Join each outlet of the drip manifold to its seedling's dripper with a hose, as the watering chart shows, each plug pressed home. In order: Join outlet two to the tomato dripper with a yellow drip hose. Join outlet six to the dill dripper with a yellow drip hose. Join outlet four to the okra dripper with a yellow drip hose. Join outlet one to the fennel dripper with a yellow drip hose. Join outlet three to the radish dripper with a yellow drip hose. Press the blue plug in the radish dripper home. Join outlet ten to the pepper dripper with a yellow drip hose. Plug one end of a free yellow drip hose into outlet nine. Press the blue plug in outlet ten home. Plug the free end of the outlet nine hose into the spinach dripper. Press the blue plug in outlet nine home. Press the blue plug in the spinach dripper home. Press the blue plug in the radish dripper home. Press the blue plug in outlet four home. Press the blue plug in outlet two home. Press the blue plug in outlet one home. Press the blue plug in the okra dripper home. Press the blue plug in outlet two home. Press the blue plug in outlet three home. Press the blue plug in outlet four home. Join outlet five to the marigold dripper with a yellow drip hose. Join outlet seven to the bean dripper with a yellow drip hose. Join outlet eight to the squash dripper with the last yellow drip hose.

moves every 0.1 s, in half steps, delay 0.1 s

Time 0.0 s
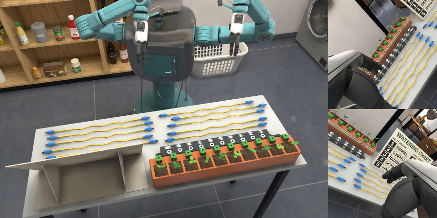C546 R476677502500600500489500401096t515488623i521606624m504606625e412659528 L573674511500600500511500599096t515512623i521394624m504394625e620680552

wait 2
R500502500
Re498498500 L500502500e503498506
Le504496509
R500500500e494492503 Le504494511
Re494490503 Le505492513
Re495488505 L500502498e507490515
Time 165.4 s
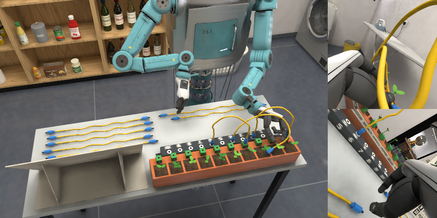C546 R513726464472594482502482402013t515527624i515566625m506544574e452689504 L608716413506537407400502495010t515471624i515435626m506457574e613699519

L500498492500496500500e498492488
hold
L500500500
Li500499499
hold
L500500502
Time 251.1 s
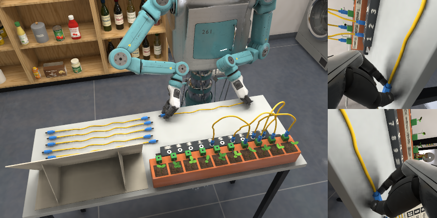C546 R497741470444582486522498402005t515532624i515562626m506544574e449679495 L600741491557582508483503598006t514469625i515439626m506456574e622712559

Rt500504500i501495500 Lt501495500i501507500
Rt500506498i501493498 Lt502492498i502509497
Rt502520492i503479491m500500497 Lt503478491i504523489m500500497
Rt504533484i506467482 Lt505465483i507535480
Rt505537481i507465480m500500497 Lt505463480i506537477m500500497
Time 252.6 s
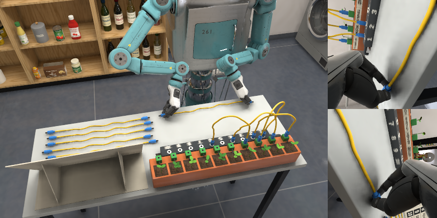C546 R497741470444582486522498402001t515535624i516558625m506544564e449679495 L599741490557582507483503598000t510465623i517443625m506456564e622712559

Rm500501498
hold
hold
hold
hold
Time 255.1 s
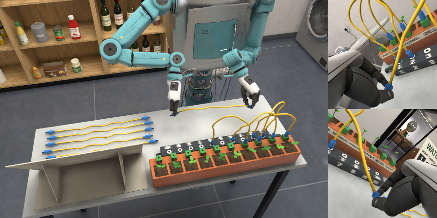C546 R510720453504597475477477405001t515536624i516558625m506545562e441671497 L592721462510597476431524568002t515466624i516443626m506455563e609711546

R511490484493512475500 L493500475478480522500t504473488e503498493
R511490484491512475500 L494500477478480522500t504469486i506531484e506498491
R511490484491512475500 L494500477479482520500t504471487i506530485e503498493
R511492484494512477500 L492502479479482520500t503478491i505524489m500499499e501498494
R509492484494512477500 L492500479478480522500t502483494i503519492e504498491
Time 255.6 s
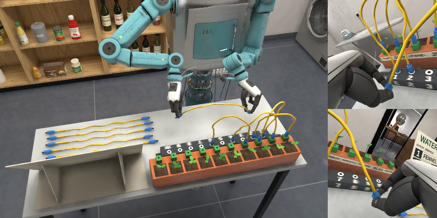C546 R513717448521592468463477410001t515536624i516558625m506545562e441671498 L590721456498591460417521552002t515466624i516442626m506455563e609710544

R512494486494510477500 L492502479478480522500e501498494
R512494486494510477500 L492502481479482520500e499498494
R510492486494512477500 L492500481479482520500e502498491
R510492486494512477500 L494500479480480522500e499498492
R511494484492510477500 L492502479480480522500e496496489
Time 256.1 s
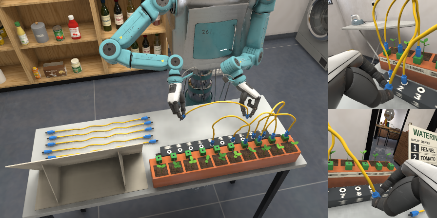C546 R517715444536584460449482416001t515536624i516558625m506545562e441673500 L588721450489580442406510532003t515467624i516443626m506454562e609710542

R511494484491512475500 L490502478478480522500e501496484
R511494484493512475500 L489502476477480521500e503494481
R513492483493512475500 L491504475479482520500e502492477
R513492481493512473500 L491502471481482520500e501490473
R513494481493512473500 L490504469483484519500e500490469
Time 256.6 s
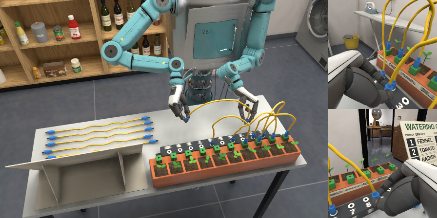C546 R521713439550570449437490423001t515536624i516558625m506545562e443676500 L585722442487565425401496514003t515467624i516443626m506454562e610708537

R511494482492512477500 L489506463488490512500e501486463
R511494484494510479500 L491510461495496505500e504482458
R510496488495508485500 L493518465498498502500e507480460
R507498493496506491500 L495528472t501482494m500501501e510484466
R505498495499504494500 L498526480e509488474
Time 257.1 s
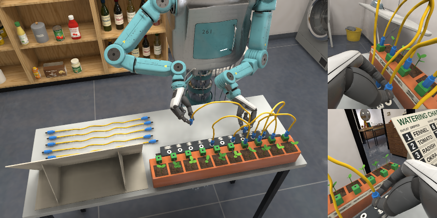C546 R523711435556559441429497430001t515536624i516558625m506545562e446680501 L582725433487560421401490509003t515467624i516443626m506454562e611704526

R504498497499502496500 L499518486e505490483
R502498498 L499508492e502494491
L500502498i503518493
hold
Rt507536481
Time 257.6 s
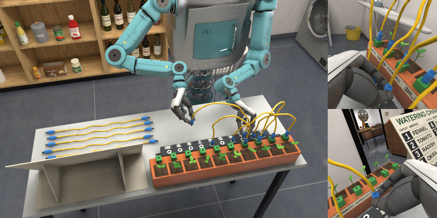C546 R524711434556557440428498430001t515536624i516558625m506545562e446680500 L582728431487560421401490509003t514467624i516443626m506455563e611702524

hold
L500504500501500496500
L500508498500500492500e502494489
L498508498e506492487
L500506498e508492488
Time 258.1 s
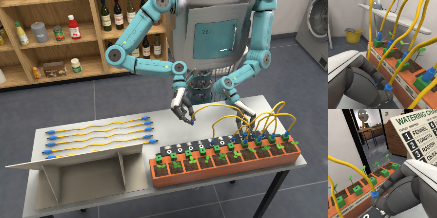C546 R524711434556557440428498430001t518535624i516558625m506545562e446680500 L582729431489560421401494509003t514467624i516443626m506455563e612701522

L500506500
L502508500
L500510500
L502510500
L500508500t503477491i504522490
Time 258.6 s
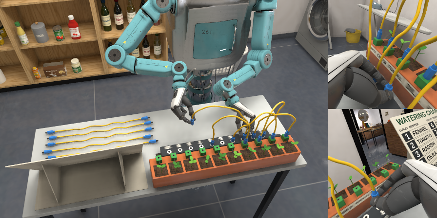C546 R524711434556557440428498430001t519535624i516558625m506545562e446680500 L582731431489560421401494509003t514467624i516443626m506455563e612701522

Rt502536481 Lt504474489i505525488
L500506500502500500500t504470487i506528486
Lt504467485i505532483
Lt504464482i507535480
Lt505462480i508536478
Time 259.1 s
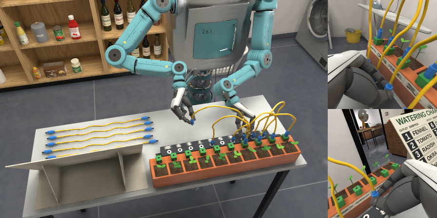C546 R524711434556557440428498430001t518535624i516558625m506545562e446680500 L582731431489560421401494509002t515466624i516443625m506455563e612701522

L500510500
L502512502
L502514502
hold
L500514500
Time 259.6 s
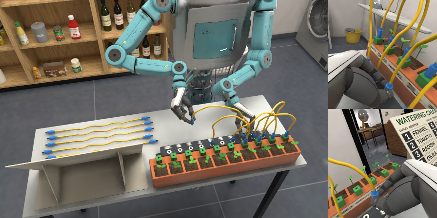C546 R524711434556557440428498430001t518536624i516558625m506545562e446680500 L582731431489560421401494509001t515466624i516443625m506455563e612701522

L502516500
hold
hold
L502516500
hold
Rt501536481
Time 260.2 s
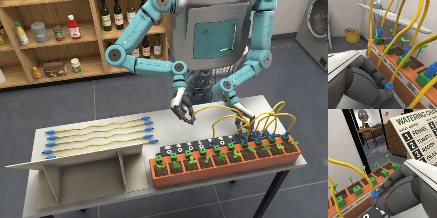C546 R524711434556557440428498430001t518536624i516558625m506545562e446680500 L582732431489560421401494509001t516466624i516443625m506455563e612701522

hold
hold
Lt504463481
hold
hold
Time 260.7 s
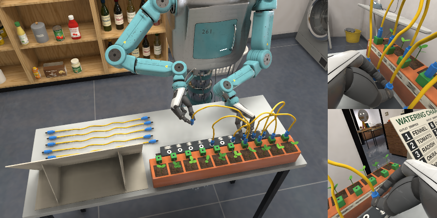C546 R524711434556557440428498430001t516536624i516558625m506545562e446680500 L582732431489560421401494509001t516466624i516443625m506455563e612701522

hold
hold
hold
hold
hold
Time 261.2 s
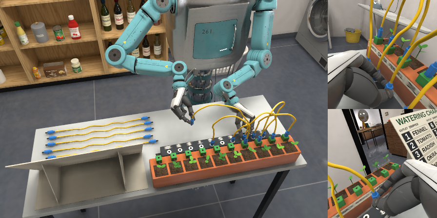C546 R524711434556557440428498430001t515536624i516558625m506545562e446680500 L582732431489560421401494509001t516466624i516443625m506455563e612701522

hold
hold
hold
hold
hold
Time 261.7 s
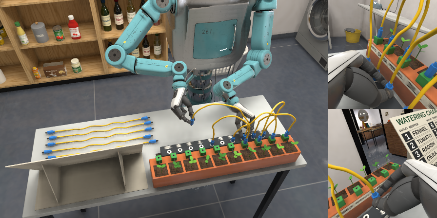C546 R524711434556557440428498430001t514536624i516558625m506545562e446680500 L582732431489560421401494509001t516466624i516443625m506455563e612701522

hold
hold
Rt507531485i506469483
Rt507524490i505475488m500500499
Rt507517494i503482493m500501499 Lt503463481
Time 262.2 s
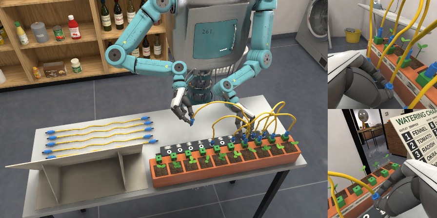C546 R524711434556557440428498430000t512536623i516558625m506545562e446680500 L582732431489560421401494509001t516466624i516443625m506455563e612701522

Rt506516495i503484494
hold
Rt504517494m500499501
hold
hold
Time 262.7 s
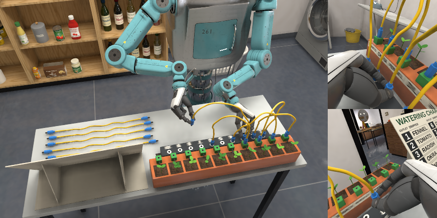C546 R524711434556557440428498430002t515535624i517558625m506545562e446680500 L582732431489560421401494509001t515466624i516443625m506455563e612701522

hold
hold
hold
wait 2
L500516500502500498500
L500518500501500494500
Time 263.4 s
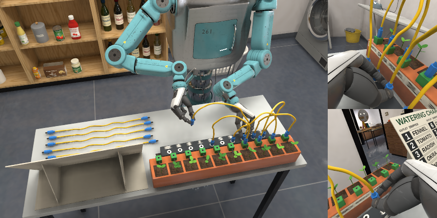C546 R524711434556557440428498430001t515535624i517558625m506545562e446680500 L582732431489559420401495509001t515466624i516443625m506455563e612701522

L500518500502500491500
L500514500
Rt505517494 L500514500502500498500
L502516500502500498500
L502518500
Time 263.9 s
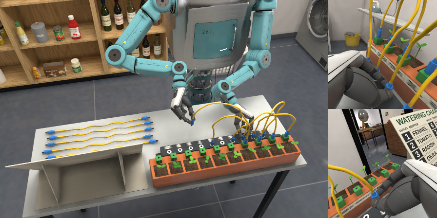C546 R524711434556557440428498430001t516535624i517558625m506545562e446680500 L582733431492559420400498509001t515466624i516443625m506455563e611701522

hold
hold
hold
L502518500
hold
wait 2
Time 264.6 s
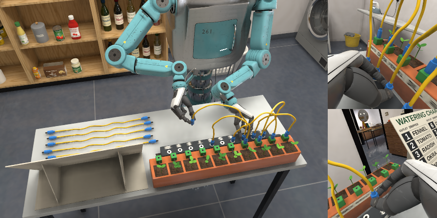C546 R524711434556557440428498430002t517535624i517558625m506545562e446680500 L582733431492559420400499509001t515466624i516443625m506455563e611701522

L502512500
L502506500
L502500500
L502496500
L502492500
L502490500t503467484i507533481
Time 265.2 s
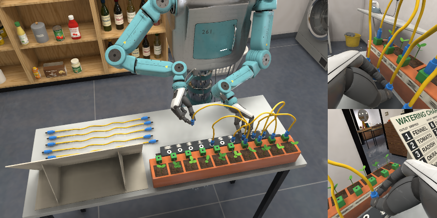C546 R524711434556557440428498430002t518535624i517558625m506545562e446680500 L582732431492561421400499509001t513465624i516443625m506455563e611701522

Lt504465482i507535479
L502494500t505463481i508536478
hold
hold
hold
hold
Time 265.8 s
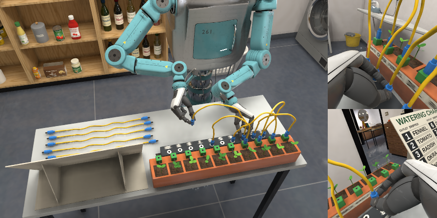C546 R524711434556557440428498430001t518535624i517558625m506545562e446680500 L581732431491561421400498510001t512465624i516444625m506455563e611701522

L500500500500500500500
hold
hold
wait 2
Lt503480493i503520492
Rt501517494 Lt499500500i500501500
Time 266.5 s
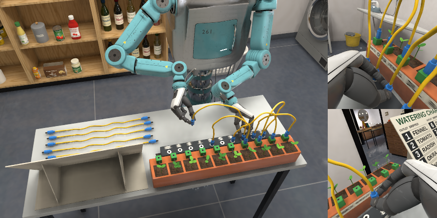C546 R524711434556557440428498430001t518535624i517558625m506545562e446680500 L581732431491561421400498510001t513465624i518443626m506455563e610701522

Lt500501500i498499500
Lt499501499i493498499
R500500500 Lt501501499i498499499
Lt501502499i499498499
Lt502507500i499491499m500501504
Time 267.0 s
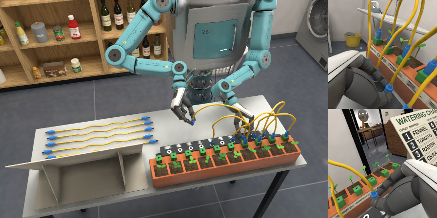C546 R524711434556557440428498430001t517535624i517558625m506545562e446680500 L582732431492561421400498509006t512469623i516441625m506455563e611701522

Lt503507501i499492500
Lt502504501m500501508
Lm500500505
hold
Lt501499500m500500502
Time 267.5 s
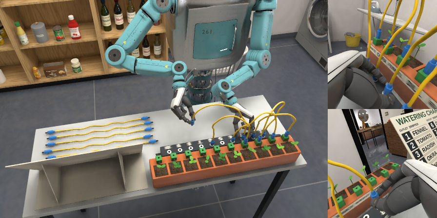C546 R524711434556557440428498430001t517535624i517558625m506545562e446680500 L581732431491561421400498510014t514474624i515434625m507456571e610701522

L501496506m500500502
L505492515i500498500m500500502
L507488527498498500500i500499500m500500502
L507484535m500500502
L508476543i500501500
L511470549
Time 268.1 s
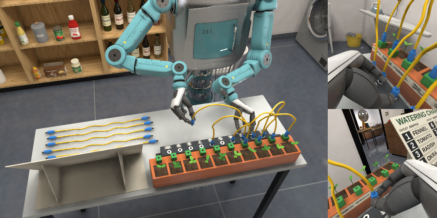C546 R524711434556557440428498430001t517535624i517558625m506545562e446680500 L583728439492560420400498509014t515474624i515432625m507457574e615704527

L523472555502502498500e540512529
L538480560e553510535
L552490561507504495500e561510543
L558496560512510488500e558510558
L557498554517516483500e557504552
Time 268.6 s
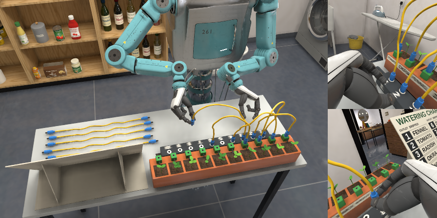C546 R524711434556557440428498430001t517535624i517558625m506545562e446680500 L593723453492563423401501512014t515474624i515433625m507457574e629707538

L549496544521518480500
R504500501 L543498533523518479500
R509500502500504500500 L535498526523518479500
R515498505500506500500 L531498523521518480500
R521498504498506500500 L528496519520518478500
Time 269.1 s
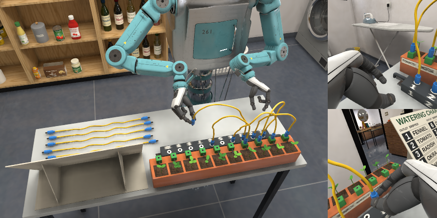C546 R526711435555557439427498432001t517535624i517558625m506545562e448682500 L606723464493579439407516532014t515474624i515433625m507457574e642704544

R527498505498508500500 L528498517522518478500
R532500506498510500500 L525498514523518479500e535478491
R536500506498512500500 L523500512523518479500
R538500505498512500500 L522498510523518479500
R540500505498512500500 L520500508523518479500
